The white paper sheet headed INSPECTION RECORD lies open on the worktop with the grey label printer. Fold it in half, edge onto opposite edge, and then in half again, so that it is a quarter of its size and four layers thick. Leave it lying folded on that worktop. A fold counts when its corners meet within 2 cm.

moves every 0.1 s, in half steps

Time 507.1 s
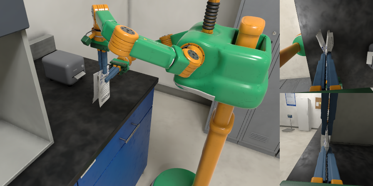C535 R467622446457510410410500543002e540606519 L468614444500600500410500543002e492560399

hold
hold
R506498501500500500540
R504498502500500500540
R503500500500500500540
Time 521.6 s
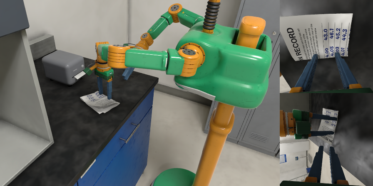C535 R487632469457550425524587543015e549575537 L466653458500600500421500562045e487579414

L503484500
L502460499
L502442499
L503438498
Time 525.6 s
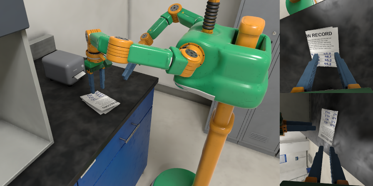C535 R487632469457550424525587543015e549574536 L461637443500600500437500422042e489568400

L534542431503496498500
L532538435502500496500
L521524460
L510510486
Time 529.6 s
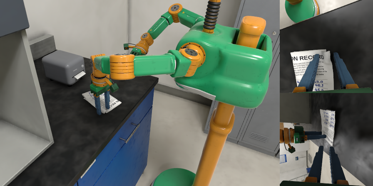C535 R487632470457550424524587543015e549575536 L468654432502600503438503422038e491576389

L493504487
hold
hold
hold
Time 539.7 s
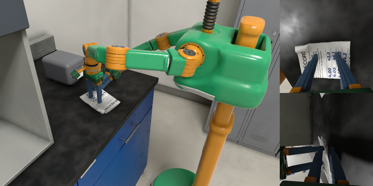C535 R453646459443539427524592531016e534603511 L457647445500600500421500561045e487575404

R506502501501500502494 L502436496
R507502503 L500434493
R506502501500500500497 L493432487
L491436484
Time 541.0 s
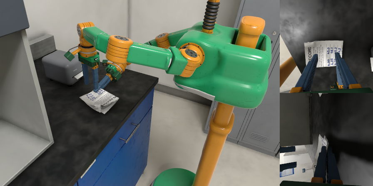C535 R454646459444539427524592531002e534603511 L455628442500600500421500561045e489568403

R511464502493500505500 L501450484e507474500
R517452503491500509500 L503434483
R522446504490500510500 L507432485
R527442503489498513500 L510432490
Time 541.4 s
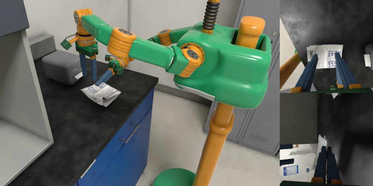C535 R457636460441532426519595525002e537601519 L455615438500600501421499561045e491563401

R533438501490496517500 L514430495
R542434500492496520500 L518430502
R549434499494496526500 L524434510
R552432497497494530500 L529440516
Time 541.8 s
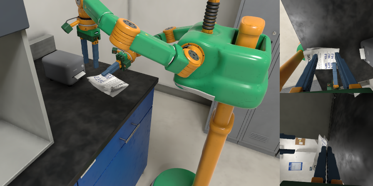C535 R465623460438519424504598522002e545600529 L458601439500600501421499561045e493557403

R552434497501494532500 L530448518
R549440497504494534500 L522470514
R544452496511494536500
R529472496523492543500
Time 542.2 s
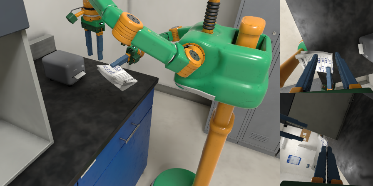C535 R475612460438509422479594528002e553601535 L461595442500600500421500561045e494554406

R512488496534492552500
R503498498546492561500
R502500499552492566500
R503500500555492569500
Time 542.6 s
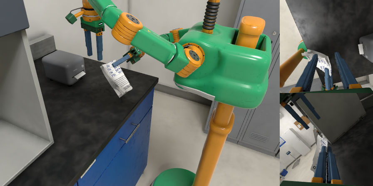C535 R475611459439508422441562552002e554603535 L461596441500600500421500561045e494554406

R503500500553492568500
R503500500549494561500
R502500499540494552500
R502500499531496539500
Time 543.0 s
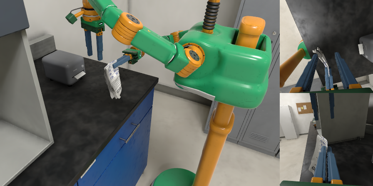C535 R475612459439508421422513562002e555606534 L461595441500600500421500561045e494554406

R503500500523496528500
R504500499512498516500
hold
R503498498501500502500
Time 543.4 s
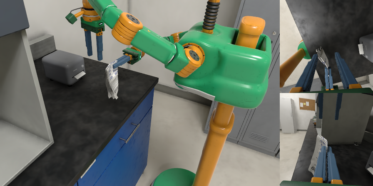C535 R475612459439508421421500562002e555607533 L461595441500600500421500561045e494554406

hold
hold
hold
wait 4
R502498499513498518500
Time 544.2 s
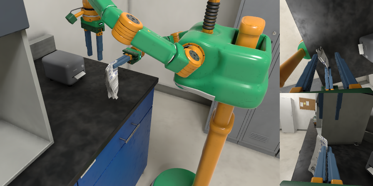C535 R475612459439508421421499561002e555607533 L461595441500600500421500561045e494554406

R502498499530496538500
R502500499544494555500
R503500500553494568500
R503500500558492574500
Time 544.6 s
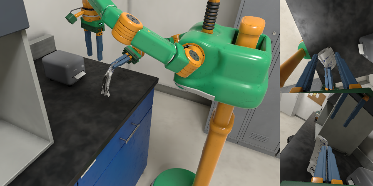C535 R475612459438508422431447549002e556610532 L461595441500600500421500561045e494554406

R504500499559492576500
R504500499559492576500
R503500500558492574500
R502498499558492571500e500508493
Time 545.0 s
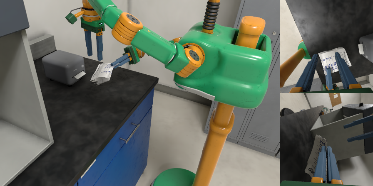C535 R475612459439508421470405514002e557614529 L461595441500600500421500561045e494554406

R505502497554492565500 L504502499
R519518492534496540500 L516516498e501500484
R534536486515498514500 L530534498
R543550481 L542550497
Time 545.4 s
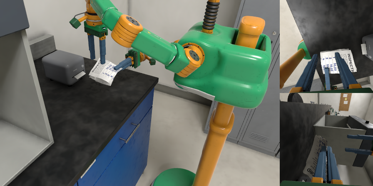C535 R478615458438509422494400493002e560616529 L464599441500600500421500561045e494554402

R545560480505498497500 L545564497
R539568482507498495500 L536576502
R533570484508498494500 L523586505
R525566487505500494500 L514590510e490530493
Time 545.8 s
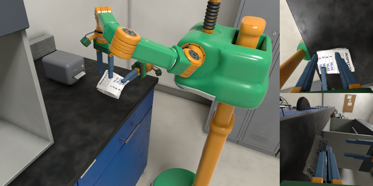C535 R486629454439513422492401489002e566621527 L470615441499600500421499561045e493560396

R519554492505500494500 L510588507
R512532496 L507580507
R507512500 L506570505
L504542502
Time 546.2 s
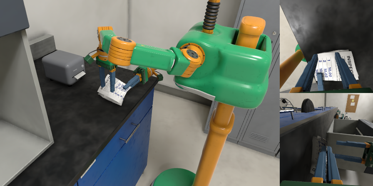C535 R488637453439517422489401487002e568623525 L472632443500600500421500561045e491567396

hold
hold
R502498499501500502500
hold
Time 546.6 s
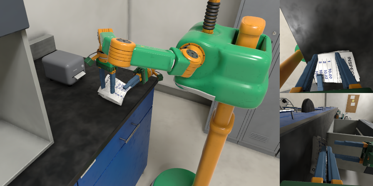C535 R488636453439517422490401487002e568623525 L472634443500600500421500561045e490567395

R503500500
hold
hold
R506506505 L510504507
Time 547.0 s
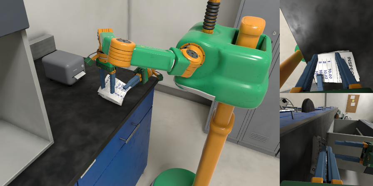C535 R488637453439517422490401487002e568623525 L472634443500600500421500561045e490567395

R511514509 L517510513
R514518512 L519514516
R512520513503500498500 L517516517
R512522513508500494500 L516518516
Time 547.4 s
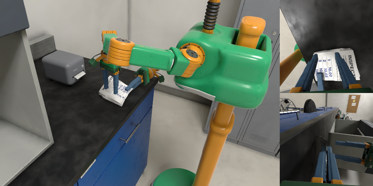C535 R490641456440519423489402485002e572624525 L475637446500600500421500561045e490568398

R512524513511500492500 L516520516
R512524513515500490500 L514520512
R511520512513500488500e487472527 L511518512
R509512509e488480518 L507510507
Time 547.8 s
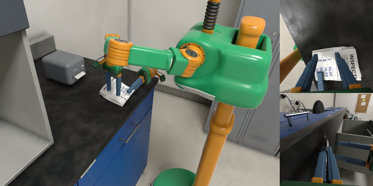C535 R492645458441530425481405477002e570620530 L477641449500600500421500561045e489570400

Re495492506
L503500500
hold
hold
hold
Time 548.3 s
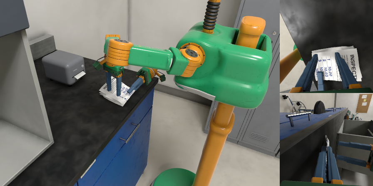C535 R492646459441530425481405477002e570619530 L477641449500600500421500561045e489570400

R502500499503500498516 L514510500
R502502499507500495500 L524518500
R503504500510500493500 L522522504
R504504502510500493500 L515522507e498502514
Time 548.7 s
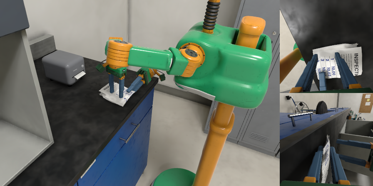C535 R492646459442534426479406474018e569617531 L480644449500600500421500561045e488571401

R504506502510500493500 L509520509
R504506502508500494500 L506514505
R503502500505500497500 L504508502
hold
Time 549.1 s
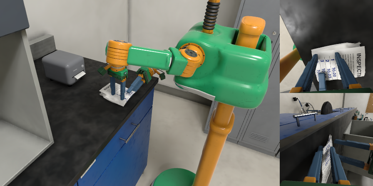C535 R493647459444541428474409468018e568617531 L481648451500600500421500561045e488571403

hold
hold
L500510497
L499520496
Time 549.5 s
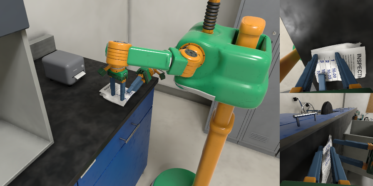C535 R493647459444541428474409468018e568617531 L481648451500600500421500561045e488572403

R502500499 L499524496
L500520497
L502516499
L503512500
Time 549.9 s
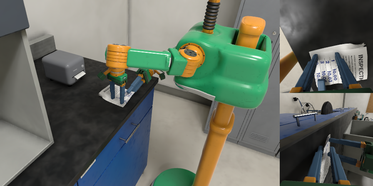C535 R493647459444541428474409468018e568617531 L481653450500600500421500561045e488574403

L503508500
R503500500
R507500507
R514498517
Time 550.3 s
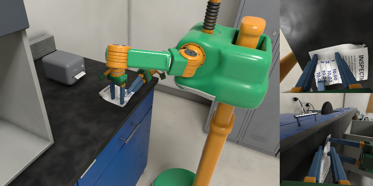C535 R493647460444541428474409468018e568617532 L481653450500600500421500561045e487574403

R521498522
R523496525
R525494529
R529486533
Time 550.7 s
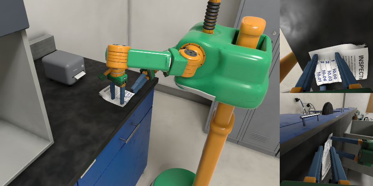C535 R498646466444541429474409468018e573613536 L481653450500600500421500562045e487574403

R535472542
R535458549
R524446551
R507436551500498500500
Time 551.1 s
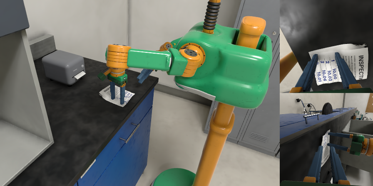C535 R504637477444542429474409467018e582605542 L481653450500600500421500562045e487575403

R493430545
R487432534
R490454517
R496482505
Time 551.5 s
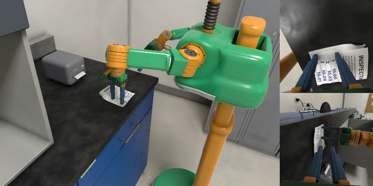C535 R502626483444542428474409467018e583599544 L481653450500600500421500562045e487575403

hold
hold
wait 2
R499500498
R499502498
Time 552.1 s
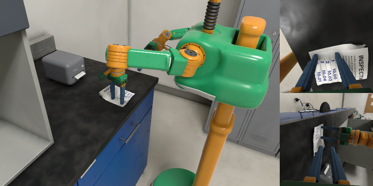C535 R502626483444542428474409467018e583599544 L481653450500600500421500562045e487574403

R499502498
hold
hold
L500488497
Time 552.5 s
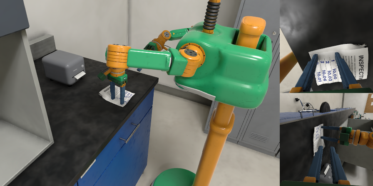C535 R502626483444542428474409467018e583599544 L481653450500600500421500562045e487574403

L499472496
L493462493
L483460490
L467464484
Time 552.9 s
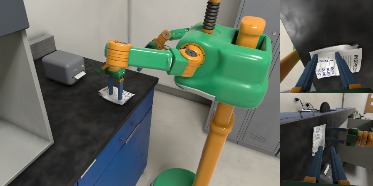C535 R502626483444542428474409467018e583599544 L478646449500600500421500562045e488572401

L453470479
L441476476
L437480474
L439486473
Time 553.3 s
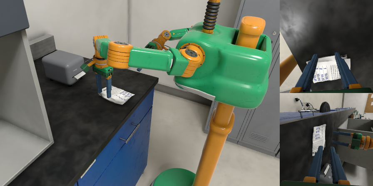C535 R502626483444542428474409467018e583599544 L466641444501600501421500561045e489571399

L445492475
L467496484
L488500494
hold
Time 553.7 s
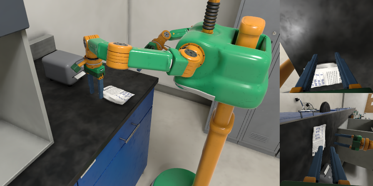C535 R502626483444542428474409467018e583599544 L460640441501600500421500561045e488572399

hold
R502480506500500500540 L500476497498500501535
R502462513500500500540 L498454494e504478502
R501452519500500500540 L498440494e507470503
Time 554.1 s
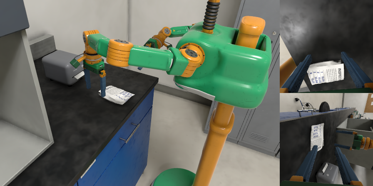C535 R502622484444542428474409467046e583597545 L459635441500600500421500561079e489570399

R503454518500500500534 L497438492
R503470510 L497434492
R501488502498500501500 L497436492
L499458496
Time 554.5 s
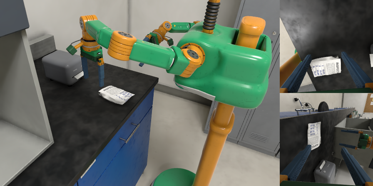C535 R502616487444542428474409467080e584595545 L458621440500600500421500561080e490564399

hold
L502498499500500500500
hold
hold
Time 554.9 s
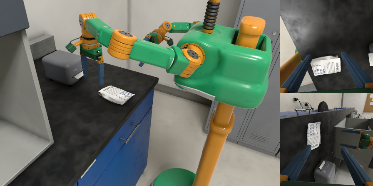C535 R502616487444542428474409467080e584595545 L458620440500600500421500562080e491564400

hold
hold
hold
hold
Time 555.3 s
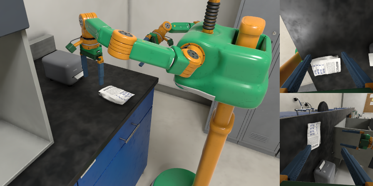C535 R502616487444542428474409467080e584595545 L458620440500600500421500561080e491564400

done
